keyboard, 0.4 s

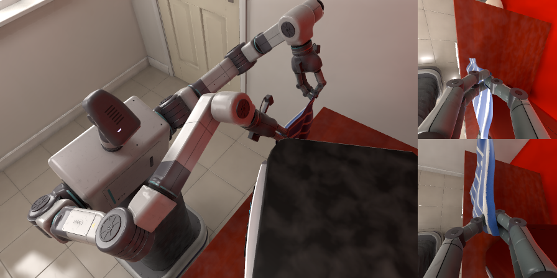R 145 712 555, 59 79 19, 70 -38 -60, 0, tips 0 -6 146, 12 4 148, -12 4 147. L 272 694 710, 32 91 -27, 69 -41 -60, 0, tips 0 3 146, 12 -4 146, -12 -4 147. Camera 1868, -7 78 62, 100 9 0

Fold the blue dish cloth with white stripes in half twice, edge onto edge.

-
